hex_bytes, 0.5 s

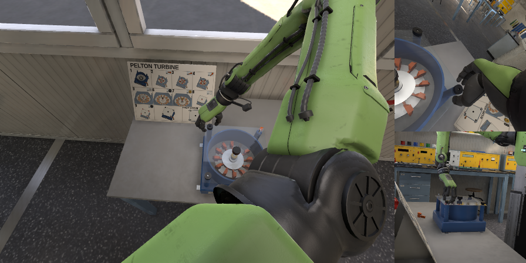R 54 577 399, 8 99 9, -94 10 -32, 39, tips 15 20 124, 24 74 126, 6 74 125, -10 40 64. Base. Head -37 57. Camera 757, 0 84 54, 100 0 0

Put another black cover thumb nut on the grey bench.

8037F880A7C1841A49998800800800800800800800800800800800800800800800800800
